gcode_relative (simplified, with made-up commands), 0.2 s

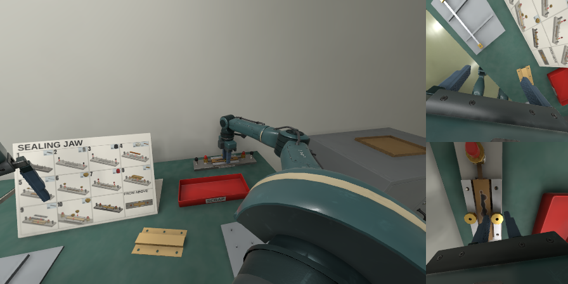R 425 -608 879, -1 0 -100, -88 47 1, 32. L 479 43 1088, 0 0 -100, 0 -100 0, 110. Base. Head -51 28. Camera 86 -71 1313, 55 -69 -47, -78 -63 0

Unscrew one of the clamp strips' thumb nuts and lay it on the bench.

T1 G91 G1 X0.0 Y0.0 Z0.0 A0.0 B0.0 C9.5 S18.6
